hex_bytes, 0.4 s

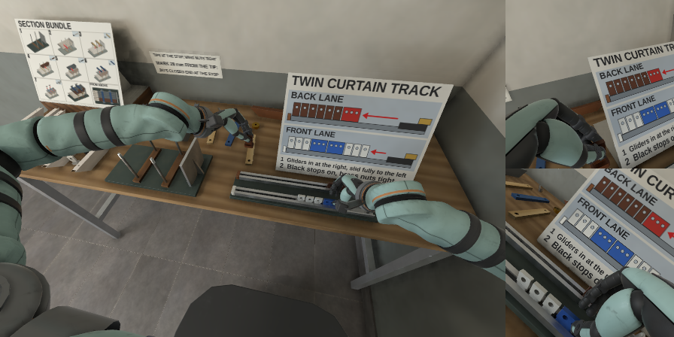R 214 480 275, -19 98 6, 14 -4 99, 16, tips 12 25 104, 18 54 105, 4 54 105. L -20 349 379, 62 78 -7, -21 8 -97, 0, tips 13 -33 105, 17 -46 106, 4 -46 105. Base. Head 12 46. Camera 545, -2 79 62, 100 2 0

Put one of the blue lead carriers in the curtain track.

789830630800800800CEC800800800800800800800800800A847F3B907AD7F8786FFF7FF7DD7EE800800800800800800800800800800800
